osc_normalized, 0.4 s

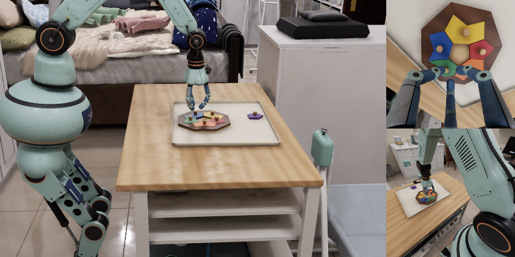R 470 -9 78, 0 1 -100, 41 -91 -1, 25, tips 0 -21 147, 18 10 147, -18 10 147. Base. Camera 368 -1632 661, 5 92 -39, 100 -5 1

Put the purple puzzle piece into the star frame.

[0.236, 0.054, 0.026, 0.008, -0.019, 0.032, 0.64, 0.000, 0.000, 0.000, 0.000, 0.000, 0.000, 0.000, 0.000, 0.000, 0.000, 0.000, 0.000]
